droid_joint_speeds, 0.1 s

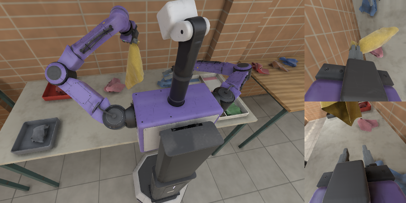R joints 95 61 66 100 1 -52 -82, 514 -120 981, 6 92 -38, 100 -6 0, 44. L joints 118 48 106 109 -52 -100 -27, 487 96 1288, 57 -35 -74, -59 45 -67, 2. Torso joints 755. Base. Camera -283 189 1667, 63 -17 -76, -23 -97 3

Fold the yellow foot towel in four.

[0.00, 0.00, 0.00, 0.00, 0.00, 0.00, 0.00, 0.53, 0.00, 0.00, 0.00, 0.00, 0.00, 0.00, 0.00, 0.94, 0.000, 0.000, 0.000, 0.00]
